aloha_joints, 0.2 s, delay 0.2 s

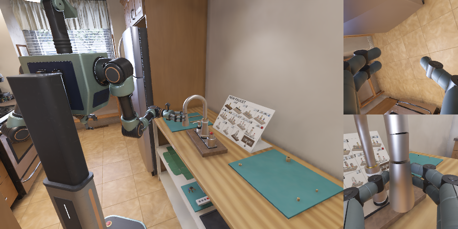R joints 8 -4 84 89 100 -1, 426 -444 1078, -17 -98 -5, -99 17 -1, 29, tips 0 -24 145, 12 21 146, -12 24 146. L joints -27 21 124 8 -54 20, 433 304 967, 67 2 -74, -74 -8 -67, 60, tips 0 39 145, 12 -38 146, -12 -38 146. Torso joints 872. Base. Camera -566 -646 1498, 89 26 -37, 26 -96 -5
[-0.467, 0.369, 2.166, 0.137, -0.950, 0.349, 0.47, 0.000, 0.039, 0.145, 0.012, -0.038, 0.146, -0.012, -0.038, 0.146, 0.148, -0.061, 1.458, 1.552, 1.746, -0.015, 0.23, 0.000, -0.024, 0.145, 0.012, 0.021, 0.146, -0.012, 0.024, 0.146, 0.872, 0.000, 0.000, 0.000]

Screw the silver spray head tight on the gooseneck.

[-0.466, 0.368, 2.165, 0.137, -0.951, 0.348, 0.48, 0.000, 0.040, 0.145, 0.012, -0.038, 0.146, -0.012, -0.038, 0.146, -0.086, -0.082, 1.715, 1.541, 1.419, -0.056, 0.12, 0.000, -0.001, 0.136, 0.012, 0.003, 0.140, -0.012, 0.006, 0.140, 0.872, 0.000, 0.000, 0.000]
